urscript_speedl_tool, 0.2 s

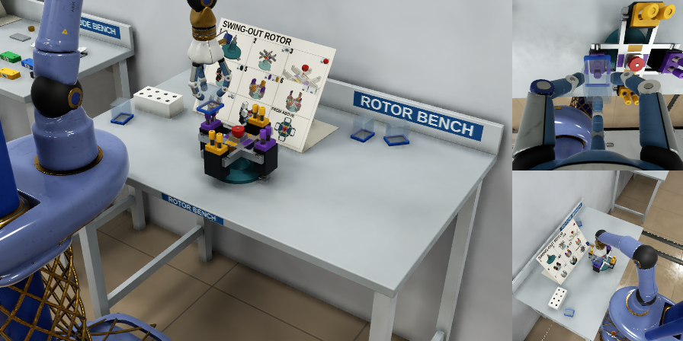R -129 734 1557, 1 100 1, 40 1 -92, 42, tips 0 -30 146, 26 14 146, -24 14 146. Base. Camera 943, 0 53 85, 100 1 0

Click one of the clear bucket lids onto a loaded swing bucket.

speedl(in_tool([-0.002, -0.001, 0.099, 0.00, 0.00, 0.00]), a=5)
rq_move(206)
set_thumb([0.000, 0.000, 0.000])
set_index([0.000, 0.000, 0.000])
set_middle([0.000, 0.000, 0.000])
set_base([0.000, 0.000, 0.00])
